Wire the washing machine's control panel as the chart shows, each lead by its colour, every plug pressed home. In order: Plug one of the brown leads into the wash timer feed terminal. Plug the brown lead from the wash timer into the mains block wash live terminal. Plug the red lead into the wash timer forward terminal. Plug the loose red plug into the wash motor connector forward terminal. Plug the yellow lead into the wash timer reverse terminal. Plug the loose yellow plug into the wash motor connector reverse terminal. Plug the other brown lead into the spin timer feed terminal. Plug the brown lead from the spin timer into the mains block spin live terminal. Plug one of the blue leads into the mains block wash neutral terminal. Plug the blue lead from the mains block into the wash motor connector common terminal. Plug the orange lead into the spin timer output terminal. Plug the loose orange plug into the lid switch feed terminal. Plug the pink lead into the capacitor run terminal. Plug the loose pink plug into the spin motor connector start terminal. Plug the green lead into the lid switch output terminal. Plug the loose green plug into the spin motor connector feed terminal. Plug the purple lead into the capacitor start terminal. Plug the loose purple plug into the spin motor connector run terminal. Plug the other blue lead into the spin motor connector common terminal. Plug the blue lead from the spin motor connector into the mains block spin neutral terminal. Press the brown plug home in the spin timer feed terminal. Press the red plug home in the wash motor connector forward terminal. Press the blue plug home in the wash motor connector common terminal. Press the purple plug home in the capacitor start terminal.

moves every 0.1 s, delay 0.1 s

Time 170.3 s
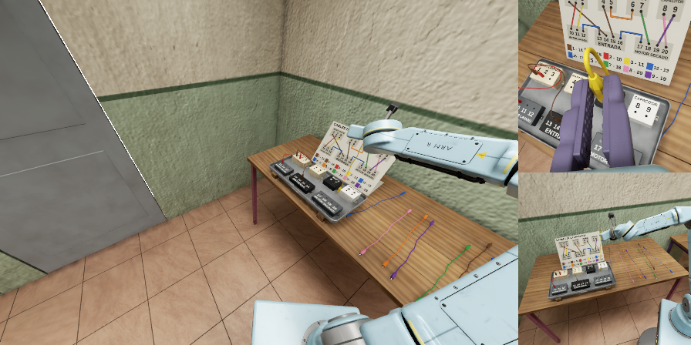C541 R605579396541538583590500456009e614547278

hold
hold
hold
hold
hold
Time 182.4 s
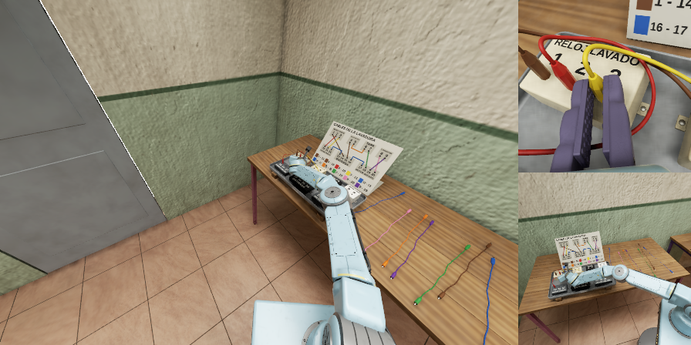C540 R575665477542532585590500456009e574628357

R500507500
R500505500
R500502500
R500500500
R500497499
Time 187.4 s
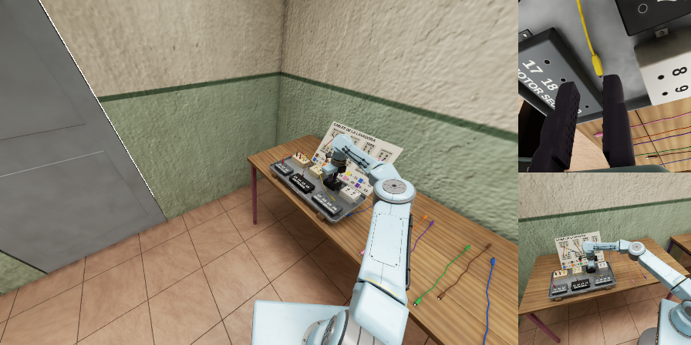C541 R601658417506599489591499540020e605604341

R507519492495497497500
R503517495
R501512498
R500507499
hold
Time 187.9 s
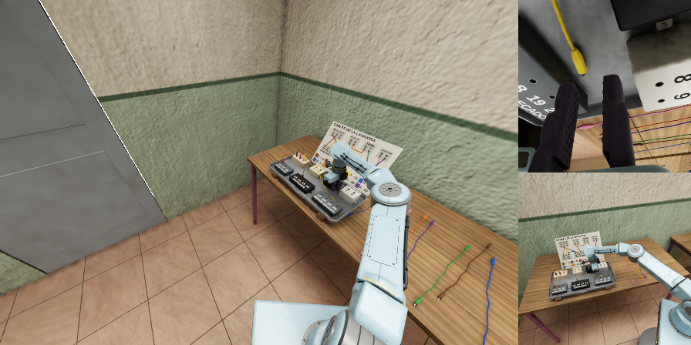C541 R605667412511597480589500545020e606609342

hold
hold
R498503497498502502494
R496507494496505505500
R494511492496506506500
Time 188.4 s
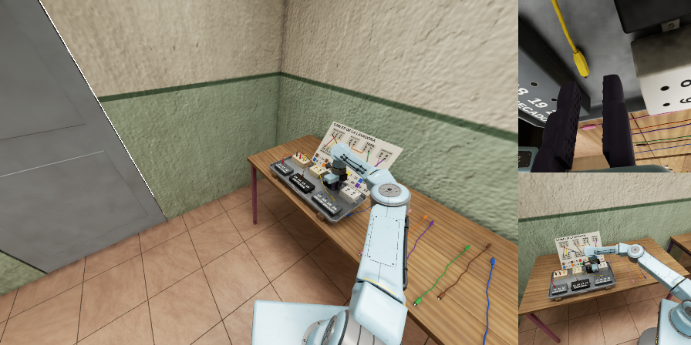C541 R604669411508597478590502543015e606610342

R493513491496506506500
R495512493
R498510498499501501500
R499509500
R499509500
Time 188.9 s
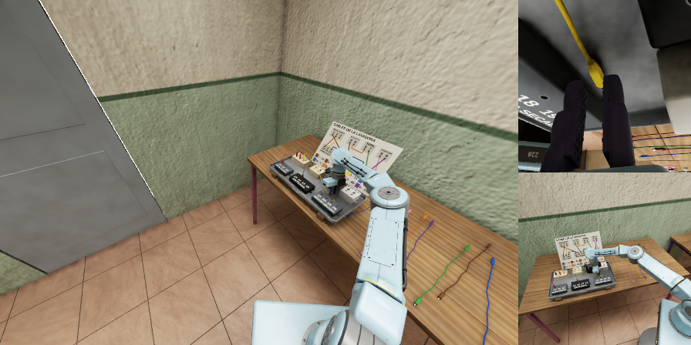C541 R602675409500596473592510537014e607613342

R499510500
R499509500
R499508499
R500505497
R501503495
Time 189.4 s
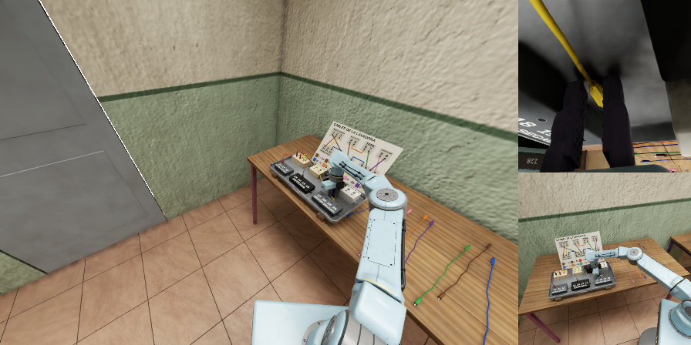C541 R601679408500596473592510537014e607616342

R502501495
R502500495e507502496
R501500497
R501500498
hold
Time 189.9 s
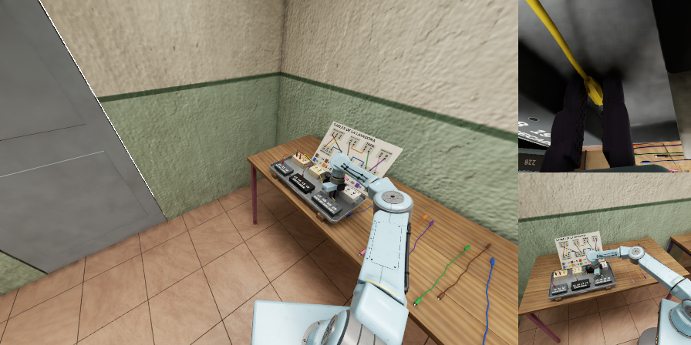C541 R602680406500596473592510537014e610616340

R500500500
hold
R500500500500500500486
R500500500
hold
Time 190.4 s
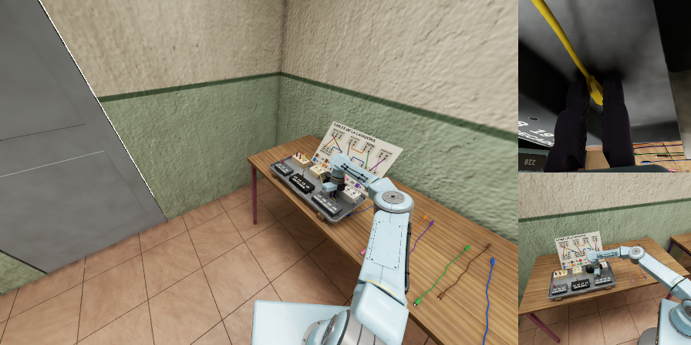C541 R602680406500596473592510537010e611616340

hold
hold
hold
hold
hold
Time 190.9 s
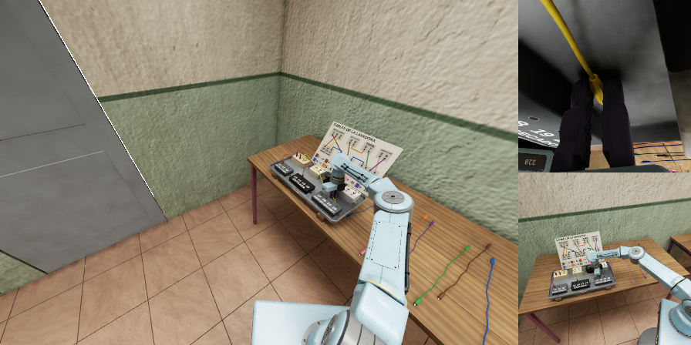C541 R602680406500596473592510537009e611616340

R500495500
R501490501
R502483501
R501479501
R500478502501501500500
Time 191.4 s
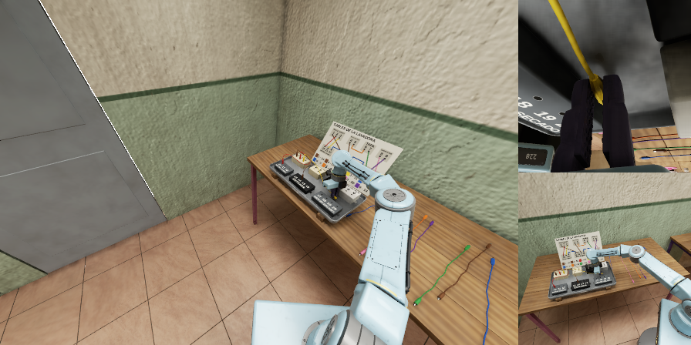C541 R603675406500596473592510537009e610613339

R498479504504502500500
R494481510509505501500
R490481516514508501500
R487482519516508501500e508490491
R487481518517508501500e509491490
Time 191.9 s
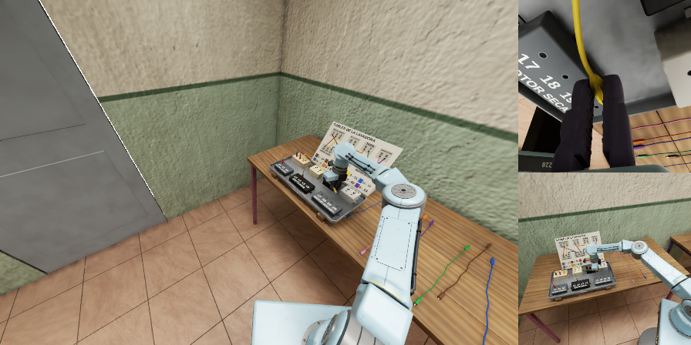C541 R599664412498599489595506530009e611605337

R487481518517508501500
R487481519517508501500
R488482519516508502500
R488484519516508501500
R485486521517509500500
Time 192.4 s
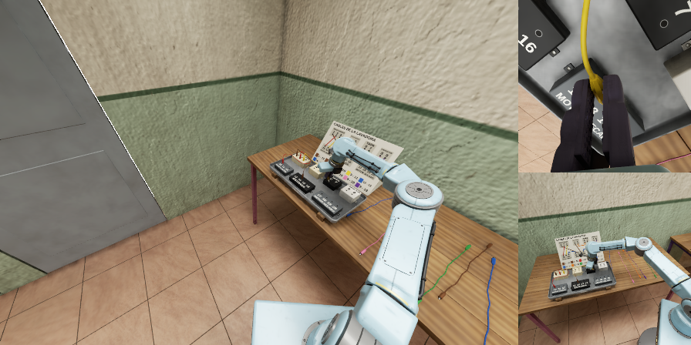C541 R592653422496598520599501515009e614599333

R481490523517509499500e497495501
R477495524516509498500e493497506
R475498525516510498500e487496509
R473499526516510498500e482496512
R473500526516510497500e480497514
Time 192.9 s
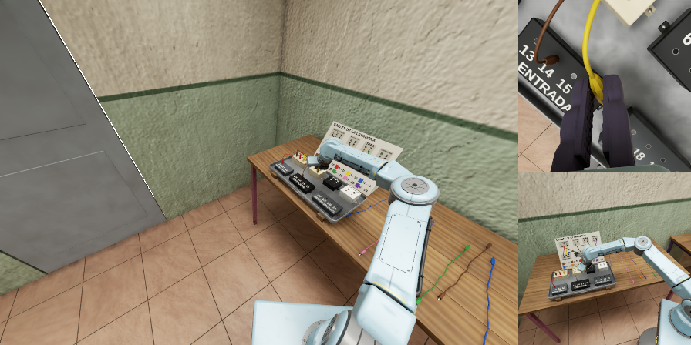C541 R581649435505588548600496497009e611596335

R474499525515510497500e477497515
R474499525516509497500e474499516
R474499526516510497500e472502517
R474498526516510497500e470505518
R474498525516510497500e468509519
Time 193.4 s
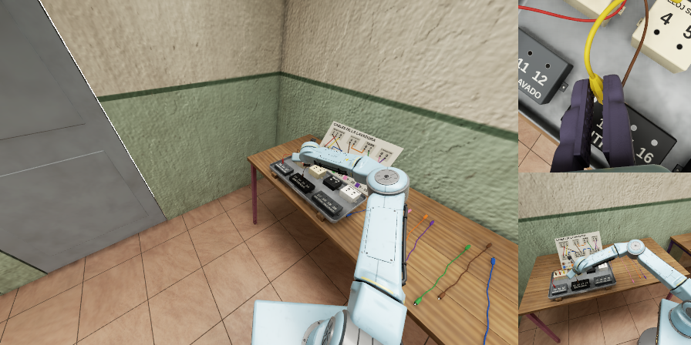C541 R567648448519570569597496477009e598596343

R474498525516510497500
R474497525516510497500
R475500524515510496500
R478509521514509495500
R482518518513508495500
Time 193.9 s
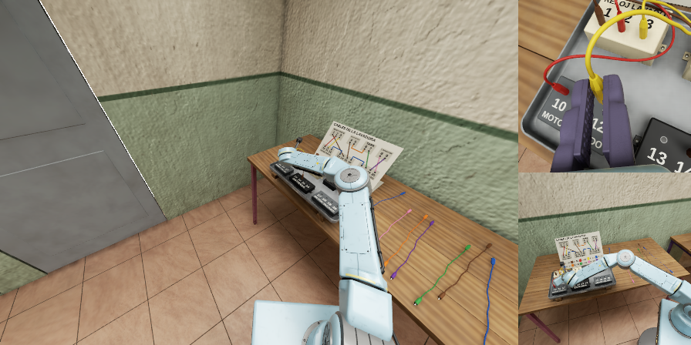C541 R553648461536547580591500459009e579602353

R485523517511508494500
R487523516510507494500
R492520509507504496500
R498517502
R502514500
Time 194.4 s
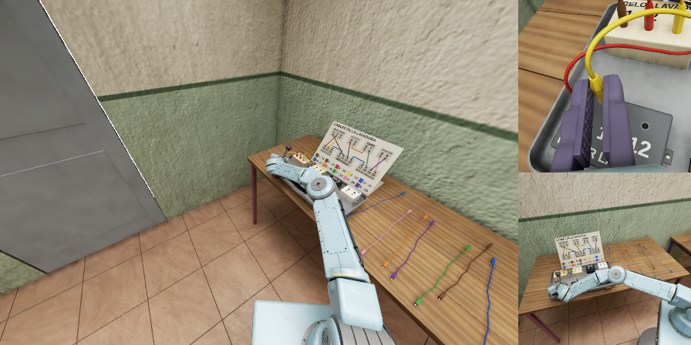C541 R547658469548530582586500450009e561618358

R500514500
R500512500
R500507500
R499504500
hold
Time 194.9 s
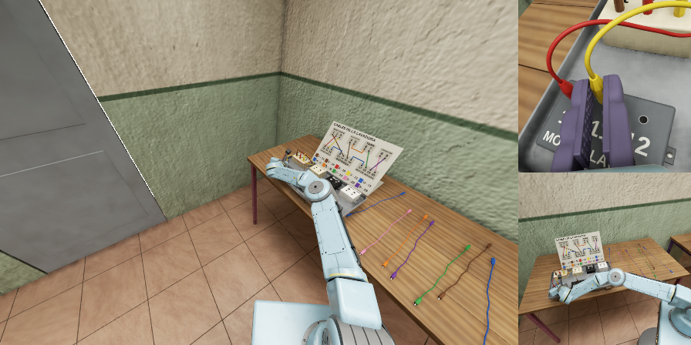C541 R547664469548530582586500450009e560622359

hold
hold
R500502499
R501504498
R501505499
R500505500
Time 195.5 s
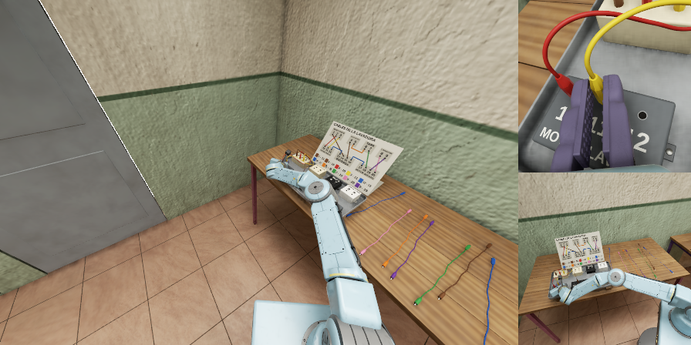C541 R547665468548530582586500450009e560622359

R499505500
R500506499
R500506499
R500507500
R500508500
